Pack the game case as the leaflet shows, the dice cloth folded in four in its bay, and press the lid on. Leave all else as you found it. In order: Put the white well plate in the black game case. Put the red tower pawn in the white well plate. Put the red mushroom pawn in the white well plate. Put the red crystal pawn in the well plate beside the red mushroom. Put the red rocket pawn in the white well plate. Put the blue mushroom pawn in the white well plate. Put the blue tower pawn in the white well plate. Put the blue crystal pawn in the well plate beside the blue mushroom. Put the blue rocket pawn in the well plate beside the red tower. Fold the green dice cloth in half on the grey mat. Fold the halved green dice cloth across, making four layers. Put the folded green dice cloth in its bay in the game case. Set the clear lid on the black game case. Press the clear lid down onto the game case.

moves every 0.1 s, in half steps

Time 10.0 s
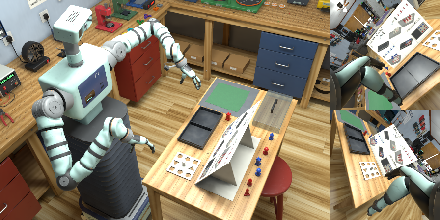C543 R460776483500600500600500501081t513490603i518589604m503590605e385768443 L520761578500600500413500549081t513510603i518411604m503410605e474718659

E534599
E537607
E532595
E522565
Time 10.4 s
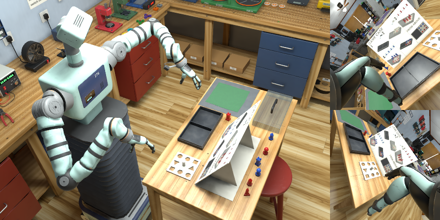C543 R460776483500600500600500501081t513490603i518589604m503590605e385768443 L520761578500600500413500549081t513510603i518411604m503410605e474718659

hold
hold
hold
hold
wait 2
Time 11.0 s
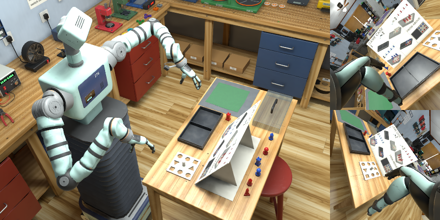C543 R460776483500600500600500501081t513490603i518589604m503590605e385768443 L520761578500600500413500549081t513510603i518411604m503410605e474718659

L493512474500508500500t500499500i500501500m500501500
L488528446500518500500t500494501i500506501m500507500
L485542421500530498500t500489501i500511501m500512500
L480552401500540498500t500485501i500514501m500512500
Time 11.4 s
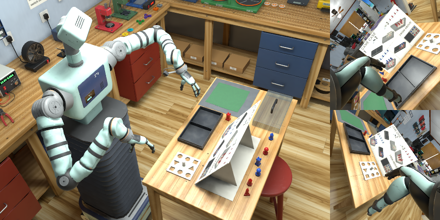C543 R460776484500600500600500500081t513490603i518589604m503590605e386768444 L519768567500600500420500561075t513505604i518417605m503417605e480730652

L478558391500548500500t500487500i500512500m500512500
L476558391500554500500t500489500i500511500m500512500
L476558393498558498500t500488500i500511500m500512500e519574413
L476558393498560498500t500494500i500510500m500511500e514566409
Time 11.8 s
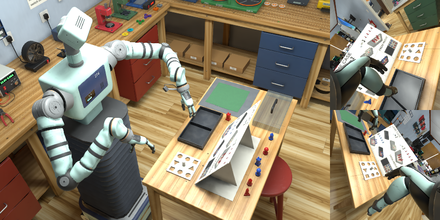C543 R460776483500600500600500500081t513490603i518589604m503590605e386768444 L515781543500600501451499587045t513490605i518432606m503432605e487747634

L478558393498560500500t500496500i500505500m500505500e512554401
L480560393498558500500t500497500i500504500m500504500
L480560391498556498500t500497500
L478558393498554498500t500496500
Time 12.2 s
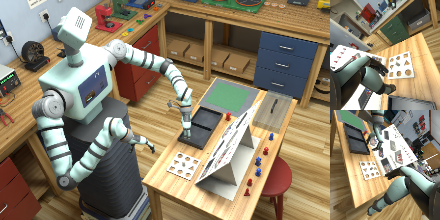C543 R460776483500600500600500500081t513490603i518589604m503590605e385768444 L511795518500600501494499600033t513485605i518439606m504438605e490757610

L478554401498546500500t500492499i500506499m500503499
L481548413498536500500t500498500i500500499m500501500
L485534435498524498500i500499500
L490522456498514498500
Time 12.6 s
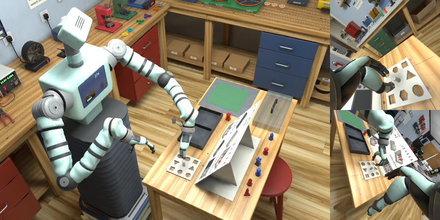C543 R460776483500600500600500500081t513490603i518589604m503590605e385768443 L508806499500600501523499597028t513481604i518441605m504440605e488759588

L495510480498506498500
hold
hold
L498498502
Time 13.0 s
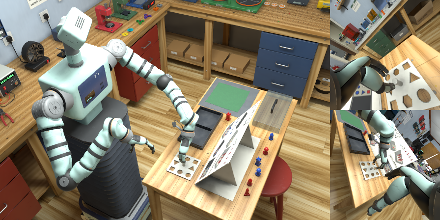C543 R460776483500600500600500501081t513490603i518589604m503590605e385768443 L507808496500600500525500597029t513481605i518439605m504440605e487759585

hold
L500508500
L502528500
L500538500
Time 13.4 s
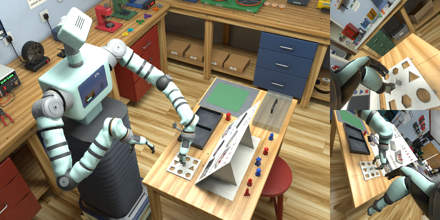C543 R460776483500600500600500501081t513490603i518589604m503590605e385768443 L507811496500600500525500597029t513481605i518439605m504440605e486760584

L500536502
L500524502
L498508502
hold
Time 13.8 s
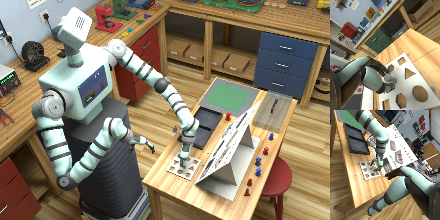C543 R460776483500600500600500501081t513490603i518589604m503590605e385768443 L508817496500600500525500597029t513481605i518439605m504440605e484762582

hold
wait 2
L498496502
L498494504
hold
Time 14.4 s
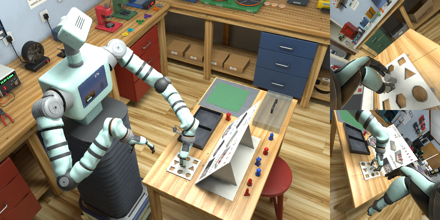C543 R460776483500600500600500501081t513490603i518589604m503590605e385768443 L507817496500600500525500597029t513481605i518439605m504440605e484762583

L498496502
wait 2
Lt500495500i500505500m500505500
hold
Lt500495500i500506500m500505500
Lt500495500i500506500m500505500
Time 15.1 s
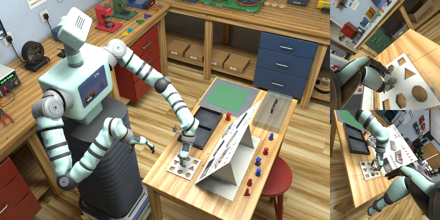C543 R460776483500600500600500501081t513490603i518589604m503590605e385768443 L507817496500600500525500597020t513477605i518444606m504444605e484762583

Lt500496500i500506500m500505500
Lt500495500i500506500m500505500
Lt500497500i500506500m500505500
Lt500500499i500501500m500505500
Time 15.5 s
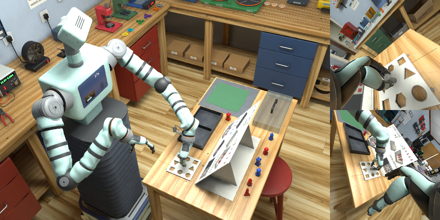C543 R460776483500600500600500501081t513490603i518589604m503590605e385768443 L507817496500600500525500597012t513474605i518449606m504450605e484762583

Lt500500499m500505500
Li500500499m500506500
Lt500498500i500504499m500501500
Lt501491498i500508498m500501499
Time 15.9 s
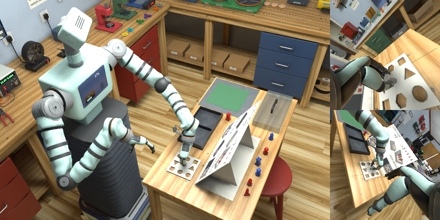C543 R460776483500600500600500501081t513490603i518589604m503590605e385768443 L507817496500600500525500597011t513476604i518450606m503455606e484762583

Lt501485496i499511497m500502498
Lt501484495i499511496m500503497
L500484506500496500500t501488496i499509496m500502498
L504460510500490500500
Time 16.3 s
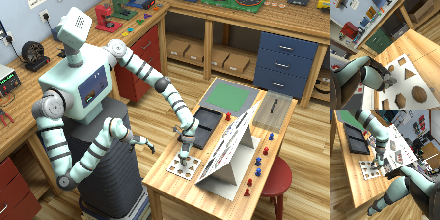C543 R460776483500600500600500501081t513490603i518589604m503590605e385768443 L508816496500600500524500597008t512473604i518451606m503455604e485762584

L513442526498476500500t502489497
L528436549496456498500t502488496i499511496m500503499
L534438563496442498500t502486496i499512496
L535446567496438500500t502484495i499513496m501504499e505498574
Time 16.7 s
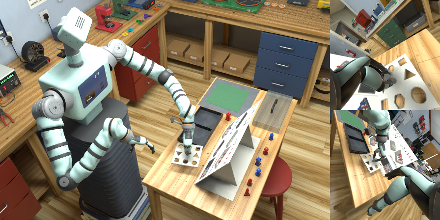C543 R460776483500600500600500501081t513490603i518589604m503590605e385768443 L513803505502600498493502600007t512473604i518451606m503455604e489760599

L533456565496438498500
L531464565498438498500i499513495
L527474565498436498500m500504498
L525484569498436496500
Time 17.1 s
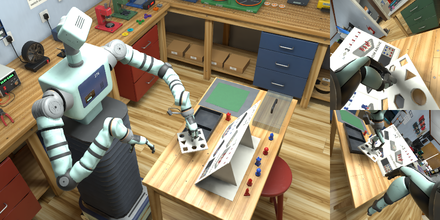C543 R460776483500600500600500501081t513490603i518589604m503590605e385768444 L520795520505600497447505585007t512473604i519451606m504455605e487761612

L525496573500436496500
L525510577500436496500
L525522575500440496500t504485495
L523532569502446498500
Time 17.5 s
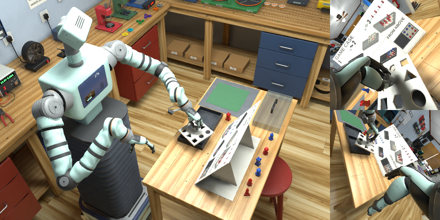C543 R460776483500600500600500501081t513490603i518589604m503590605e385768444 L526797537509600499414508551007t512473604i519451606m504455605e481765620

L518538555502456498500
L511538536502470498500
L503528518502484498500
L498512506502494500500
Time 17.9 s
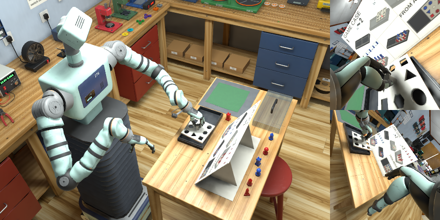C543 R460776483500600500600500501081t513490603i518589604m503590605e385768444 L529805546510600501405509529007t513473604i519451606m504456605e476770622

L498500500
hold
hold
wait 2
Lt504484495i497514495m500502499
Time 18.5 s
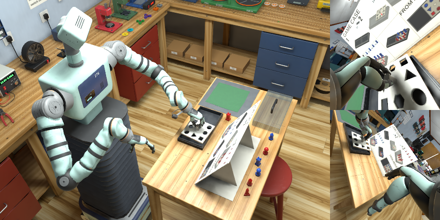C543 R460776483500600500600500501081t513490603i518589604m503590605e385768444 L529805546509600502405508529007t513473604i519451606m504456605e476770621

hold
hold
L496498500500498498500
L494500500498492496500
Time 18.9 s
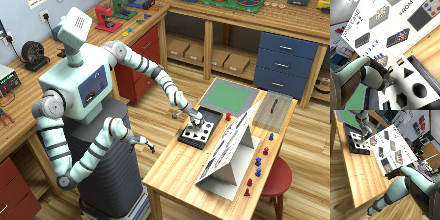C543 R460776483500600500600500501081t513490603i518589604m503590605e385768444 L529806546510599502404509528007t514472604i517450607m503456605e475771621

L494502502496488496500
L494504502494488496500
L492504502496490496500t501485494i500515493
L492504500
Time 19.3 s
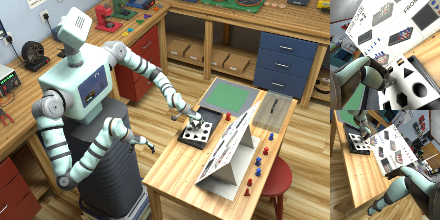C543 R460776483500600500600500501081t513490603i518589604m503590605e385768444 L528807546512599500403512519007t514472604i517450606m503456604e473773620

L492504498
L490504498
L488502498
L488500498
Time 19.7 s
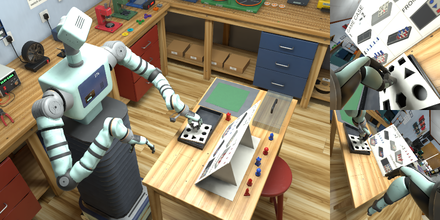C543 R460776483500600500600500501081t513490603i518589604m503590605e385768444 L526808545513599500403512519006t514472604i518450606m503456604e471774620

L488498498
L488498498
L492502498500500502500
L498504500498500504500
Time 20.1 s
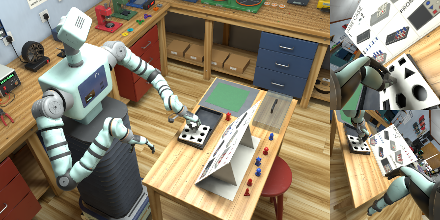C543 R460776483500600500600500501081t513490603i518589604m503590605e385768444 L524809545512599500403512519006t513472604i518450606m503456605e470775620

L500504502498500506500
L502506502498500506500
L504510502498500506500
L506514504498500508500
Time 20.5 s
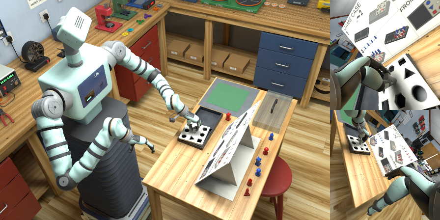C543 R459775483500600500600500501081t513490603i518589604m503590605e385768444 L524810545508600498402508519006t513472604i518451605m503456604e471775620

L500498500500500498500
L498496500
hold
hold
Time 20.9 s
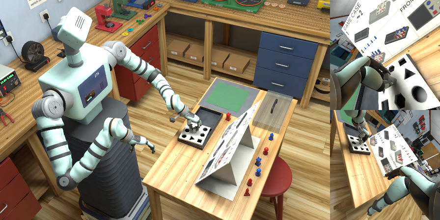C543 R460776483500600500600500501081t513490603i518589604m503590605e385768444 L525810545508600498402509519007t513473604i518451605m503456604e471775620

hold
hold
L502484504502500502500
L510472506502500506500
